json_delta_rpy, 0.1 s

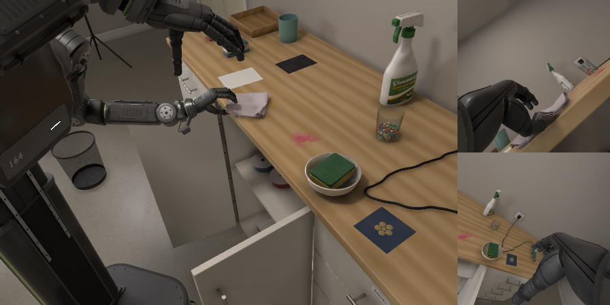R 521 63 1303, 16 8 -98, 89 43 17, 81, tips 13 -10 103, 18 89 104, 3 90 105, -11 90 102, -24 88 86. L 347 500 909, 71 46 -53, -45 -28 -85, 29, tips 13 -19 104, 18 -60 105, 3 -61 105, -11 -59 102, -23 -61 92. Camera 773 -417 1562, -35 69 -64, 93 35 -13

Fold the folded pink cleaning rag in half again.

{"left": {"position": {"x": -0.1, "y": 0.5, "z": 0.4}, "grip": 0.27, "index": {"index_x": 0.0, "index_y": 1.3, "index_z": -0.1}, "middle": {"middle_x": 0.0, "middle_y": 2.3, "middle_z": 0.1}}}
